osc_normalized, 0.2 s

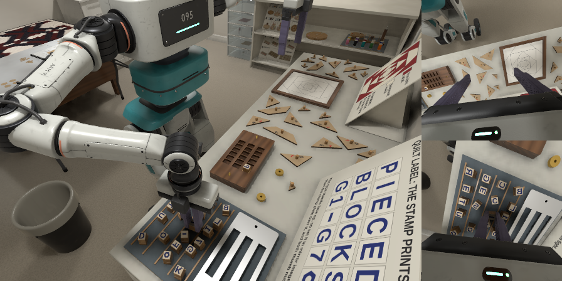R 444 -345 819, 0 0 -100, 96 28 0, 18. L 339 340 1037, 0 0 -100, 0 100 0, 128. Base. Camera 691 -540 1387, -49 56 -67, 77 63 -4

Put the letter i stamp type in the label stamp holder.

[0.004, 0.002, 0.140, 0.000, 0.000, 0.000, 0.81, 0.000, 0.000, 0.000, 0.000, 0.000, 0.000, -1.00, 0.000, 0.000, 0.000]
